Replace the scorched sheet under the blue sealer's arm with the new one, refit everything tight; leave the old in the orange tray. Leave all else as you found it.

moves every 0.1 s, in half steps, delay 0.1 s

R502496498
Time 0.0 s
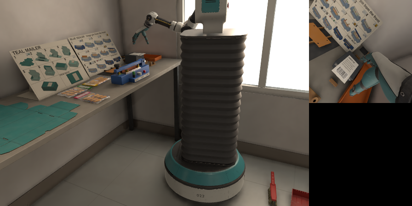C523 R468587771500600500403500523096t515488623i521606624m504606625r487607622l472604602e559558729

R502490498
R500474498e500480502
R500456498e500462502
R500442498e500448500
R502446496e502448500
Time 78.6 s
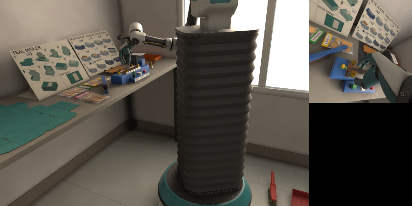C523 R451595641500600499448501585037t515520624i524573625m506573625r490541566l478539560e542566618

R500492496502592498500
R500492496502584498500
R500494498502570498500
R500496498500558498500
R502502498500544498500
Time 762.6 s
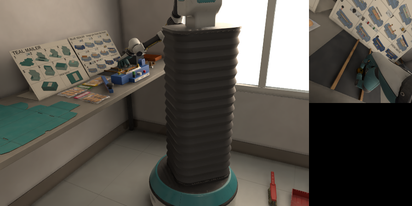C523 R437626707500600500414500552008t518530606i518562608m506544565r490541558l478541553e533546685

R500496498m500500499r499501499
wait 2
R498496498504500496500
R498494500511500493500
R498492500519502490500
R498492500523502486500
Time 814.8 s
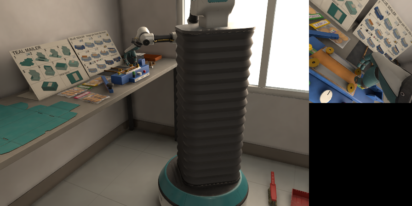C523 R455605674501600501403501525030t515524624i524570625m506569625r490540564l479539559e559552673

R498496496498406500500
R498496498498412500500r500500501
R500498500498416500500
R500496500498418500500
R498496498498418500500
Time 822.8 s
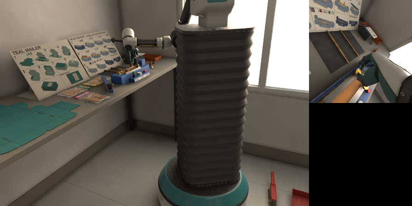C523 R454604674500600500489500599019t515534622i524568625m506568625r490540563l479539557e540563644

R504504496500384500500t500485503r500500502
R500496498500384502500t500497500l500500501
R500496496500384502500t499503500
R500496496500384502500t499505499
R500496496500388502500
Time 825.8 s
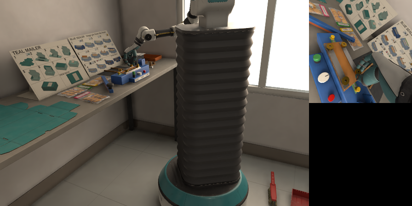C523 R455605674501600500401501512014t515533624i524563625m506561625r490541558l479541553e559553672

R498498498502614500500t501504499i499498499r499501499
R498498498502616500500m500498499r499502500
R498498498502616500500t501503499l500500501
R498498498502618500500i500499500m500499500r500500501
R498498498502616498500t501502500
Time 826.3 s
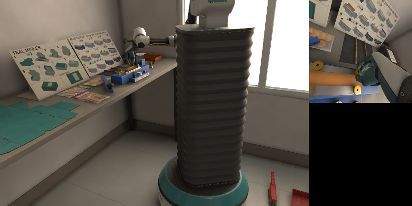C523 R455605674500600499454501589016t514531624i523563625m506561625r490542558l478541552e545563646

R498498498502616498500t501500500i500501500m500501500r500499499l500500499
R498496498502562498500t501498500i500503500m500503500r500500499
R498496498502476500500t501496500i500506500m500505500
R500498500500412500500t501495500m500508500r500500502l501498502
R504496500500388500500m500506500r500497503l501498503
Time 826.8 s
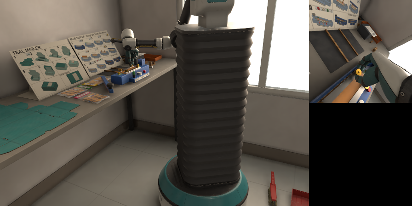C523 R454605674500600499492501600023t514527624i523567625m506565625r490542557l478541552e539563643

R504494498500386500500i500502500r500499506l501499506
R502494496500386502500l500499504
R498496496500384502500r500500503
R498496496500384502500r500500502l500500502
R498496498500388502500r500500502
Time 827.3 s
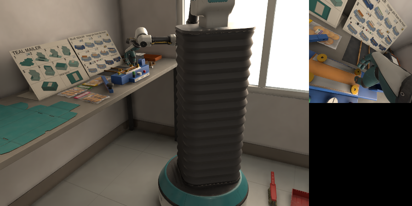C523 R455605674501600500413501549030t515524624i523569625m506570625r490540563l478539557e558557665

R500494498498396502500r500500502l501500502
R500494498498404502500
R498494498498410502500r500500501
R498496498500414500500
R498496498500418500500
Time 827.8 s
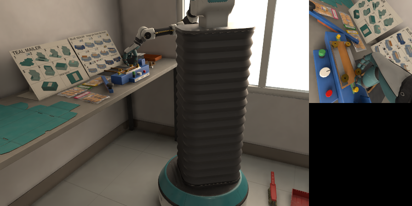C523 R455605674500600501406501467030t515524624i523569625m506570625r490540566l479539559e555542685

R498496498498418500500
R498496498498418500500
R498494498498412500500
R500494498498404500500
R498494498498394500500t500505500i500496500m500495500
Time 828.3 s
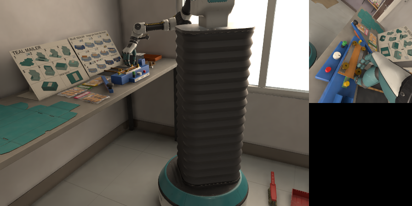C523 R455605674500600501451501413030t515524624i523569625m506570625r490540566l479539559e539541684

R498496496498388498500
R499494492498404498500
R501492492500446498500t501508498i500497499m500497498r500500499
Rt500501500i500499500m500499500r500501500
Rt501507498i500497500m500496499r500500499l500500499
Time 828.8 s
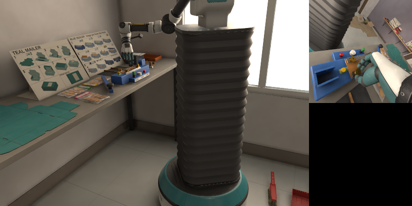C523 R454605673499600500519500402019t515530624i523565625m506564624r490540566l479539559e520543672

Rt501514496i499494499m499493498r500500497l500500498
Rt500498501i500500501m500501501r500500501l500500501
Rm500503501l500500501
R502498496t501495501i501502500m500504501r500500502
R502500498
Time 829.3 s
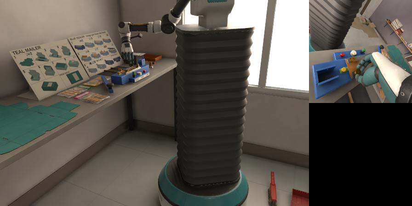C523 R455605673500600500519500402020t515529625i523564626m506564625r490540566l479539560e520543672

R502500500500520500500t501504499i500498499m500499499
R502498500500560500500t501512497i499494499m500495498r500500498l500500499
R504498500500594500500t500503500i500498500m500497500r499500500l501500500
R504496498500610502500t501510497i499497499m500497499r500500499l500500499
R502496498500608502500t503520493i498491497m500492497r500501498l501501498
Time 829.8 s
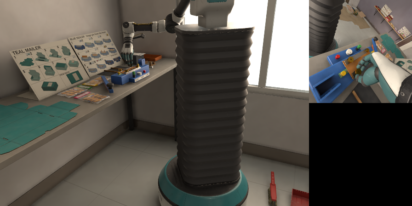C523 R455606674501600501475501403017t514531624i524563625m506563625r490540565l479539559e536542682

R502496498500598502500t504526490i498489496m500488495r500500497l501500497
R500496496500590502500t503522491r500500497l501501497
R498496496500586502500t503521492i498488496r500500497
R498496496500584502500t503519493i498489497m499488495r500500497l500500498
R498496496500584502500t503517494i498491497m499489495l500500498
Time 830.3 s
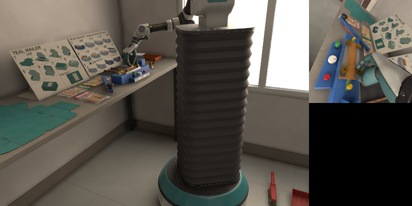C523 R455605674501600500413501451013t515534623i524562625m507563625r490540561l479540556e554541686

R498496498500586502500t502515495i499493498m499492497r500501497l500500498
R498496498502592502500t502512496i499494498m500493497r500501497l500501498
R498496498502598500500t501511497l500501498
R498496498502606500500t501509497i498495498m500495498r500501498l500501498
R498498500502612500500
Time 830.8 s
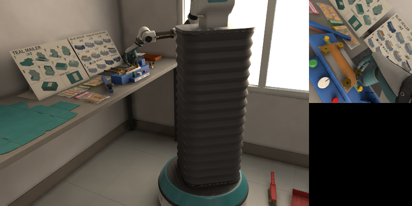C523 R455605673501600499404501527014t515533624i524562625m506562624r490541558l478541552e558556667

R498498500502614500500t501509497l500501499
R498496500502616498500t501511497r499501499
R498498500502616498500t501515496i499494499m500495498
R500498500502616498500t501508498i500497499m500497499r500501500
R500498500500614498500t500501500i500501500m500501500r501500500
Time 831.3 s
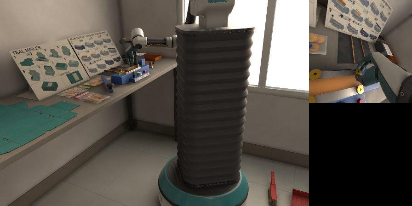C523 R455605673500600499470501595014t515532624i523562625m506561624r490542556l478542551e541564643

R500498500500576498500t501499500i500502500m500502500
R502498500500494498500t501497500i500504500m500504500r500499500
R504498500500422498500t501496499i500505500m500505500
R504496500502390500500i500503500
R504496498502386500500m500502500
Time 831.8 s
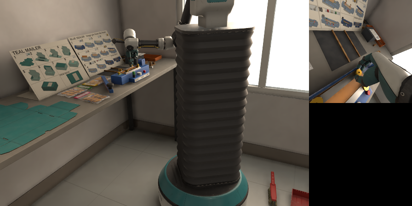C523 R455605674500600499478501598023t515528624i524566625m506566624r490542556l478542551e543564645

R502496498500384500500t500499500
R500496498500382500500t500498500i500501500m500501500r500499502l501498502
R498496498498382500500t500498501i500502501m500501501r500499506l500499503
R498498496498386500500m500502501l500499503
R500496496498394502500l500499506
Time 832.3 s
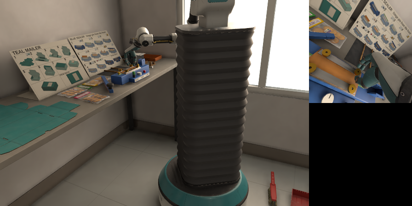C523 R455605674501600501406501535028t515525624i524568625m506568625r490540560l478540553e558554670

R500496496498400502500i500501500r500500502
R500496498498408502500r500500502
R498496498498414500500r500500502
R498496498498416500500r500500502l501500501
R498496500500416500500r500500502
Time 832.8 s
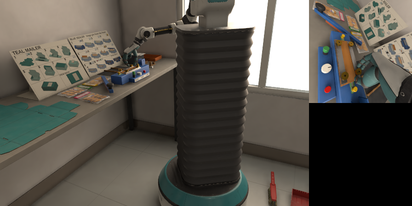C523 R455606674501600501410501457030t515525624i524569625m506569625r490540564l478539559e553541686

R500494500498414500500
R498494498498410500500
R498494496498402500500
R498494496498396500500t500503500i500498500m500499500
R500494496498388500500t501517496i499491498m500492498r500500499l500500499
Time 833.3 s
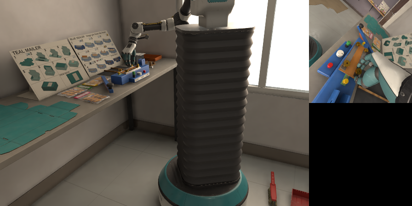C523 R455606674500600502465501406029t515525624i524569625m506569625r490540566l479539559e534542681

R501492494498418500500t500505500i500495500m500495500r500500501l500499500
R501494494498496498500t500503500i500496500m500496500l500500501
R500494498500570498500t500503499m500499500r500500501l500500501
R504494500500604500500t502524490i499489496m500490495r500500498l500501498
R504494498500608502500t505538480i497481492m499483491r500500497
